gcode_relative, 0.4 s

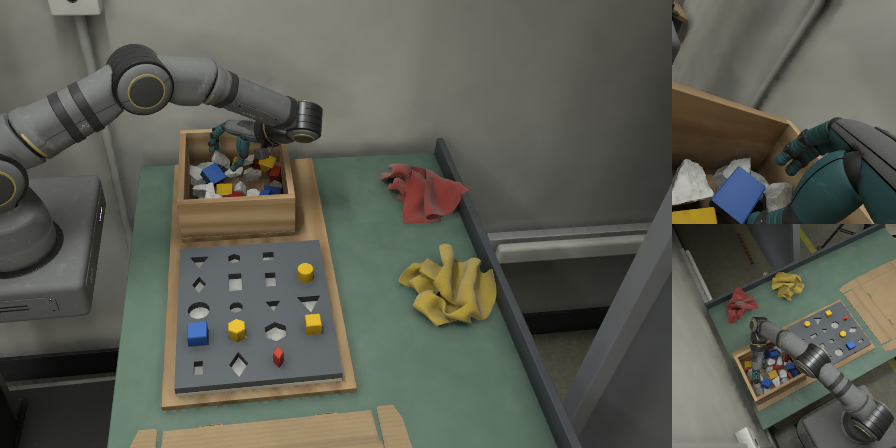R 408 241 88, -41 9 -91, -62 70 35, 46, tips 12 10 104, 18 68 105, 3 69 105. Base. Camera 421 -851 897, 15 72 -67, 99 -16 5

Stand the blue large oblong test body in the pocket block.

G91 G1 X-11.2 Y1.3 Z-22.3 A-1.0 B1.8 C1.1 S46.4
M100 (middle) 0.0 -1.1 0.0
